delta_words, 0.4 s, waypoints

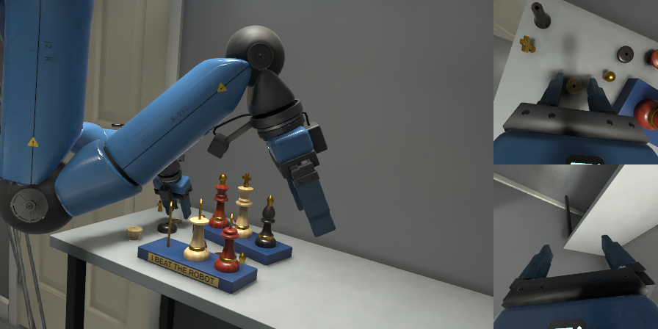R 110 186 660, 45 89 7, -10 -3 99, 94. L -156 434 1400, 18 88 43, 92 0 -39, 47. Base. Camera 467, 2 19 98, 99 -10 0

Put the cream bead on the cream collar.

R right 0 L down 15 close 40 B500500500
